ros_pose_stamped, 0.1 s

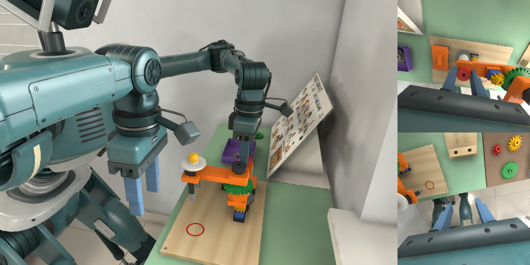R 298 -181 959, 0 -1 -100, 0 -100 1, 52. L 436 107 889, 0 0 -100, -11 -99 0, 30. Base. Camera 483 -530 1253, -23 88 -42, 97 25 0
right_pose: {position: {x: 0.2985, y: -0.1812, z: 0.9588}, orientation: {x: 1.000, y: -0.001, z: -0.002, w: 0.003}}
right_gripper: {position: 0.0524}
left_pose: {position: {x: 0.4364, y: 0.1074, z: 0.8888}, orientation: {x: 0.999, y: -0.053, z: 0.000, w: 0.000}}
left_gripper: {position: 0.0302}
base: {forward: 0.0000, left: 0.0000, turn_left: 0.000}

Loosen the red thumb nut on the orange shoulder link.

right_pose: {position: {x: 0.2987, y: -0.1809, z: 0.9595}, orientation: {x: 1.000, y: -0.001, z: -0.002, w: 0.003}}
left_pose: {position: {x: 0.4364, y: 0.1073, z: 0.8898}, orientation: {x: 0.983, y: 0.186, z: 0.000, w: 0.000}}
left_gripper: {position: 0.0222}
base: {forward: -0.0001, left: 0.0000, turn_left: 0.000}
